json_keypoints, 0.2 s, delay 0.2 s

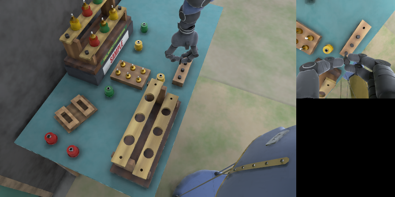R 620 -239 160, -2 -2 -100, -63 -78 3, 4, tips 0 -16 158, 15 14 161, -15 8 159. Base. Camera 289 363 944, 33 -38 -86, -73 -68 2
{"arm": {"points": [621.8, -236.8, 280.2, 627.4, -230.0, 159.9, 612.3, -248.9, 160.6], "thumb": [0.0, -15.8, 158.2], "index": [15.2, 14.3, 160.6], "middle": [-15.2, 7.5, 159.0]}, "base": [0.0, 0.0, 0.000]}

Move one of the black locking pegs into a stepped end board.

{"arm": {"points": [614.0, -180.5, 305.7, 615.5, -175.7, 185.4, 608.2, -194.4, 186.2], "thumb": [0.0, -13.2, 157.1], "index": [15.2, 9.5, 158.2], "middle": [-15.2, 6.4, 158.4]}}
